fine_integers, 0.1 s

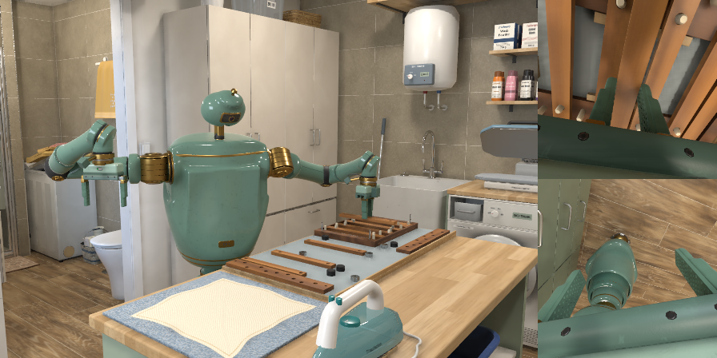R 267 -420 213, 0 0 -100, -50 -87 0, 110. L 230 554 80, 1 -2 -100, -47 88 -2, 27. Base. Camera 1829 -498 497, -92 37 -14, 37 93 0
26702,-41984,21251,30337,-8143,5,11000,23038,55415,8044,-7591,30421,-275,2680,0,0,0

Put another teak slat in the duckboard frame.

26729,-42016,21212,30334,-8139,-5,11000,22659,56013,7211,-7605,30474,-165,0,-6,0,1
